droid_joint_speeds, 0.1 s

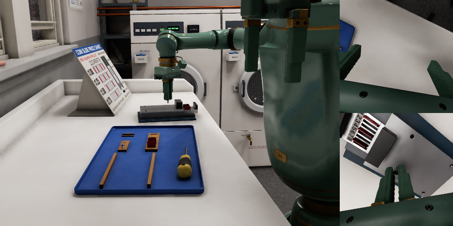R joints 106 104 -97 114 -126 108 -154, 328 -528 77, 1 1 -100, 77 64 1, 8. L joints -3 126 37 121 164 -107 80, 369 293 286, 0 0 -100, 0 100 0, 110. Torso joints 270. Base. Camera 646 770 355, -23 -94 -25, -97 25 -2

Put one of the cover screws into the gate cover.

[-0.11, 0.03, 0.00, -0.12, 0.07, -0.16, -0.07, 0.95, 0.00, 0.00, 0.00, 0.00, 0.00, 0.00, 0.00, 0.00, 0.000, 0.000, 0.000, 0.00]
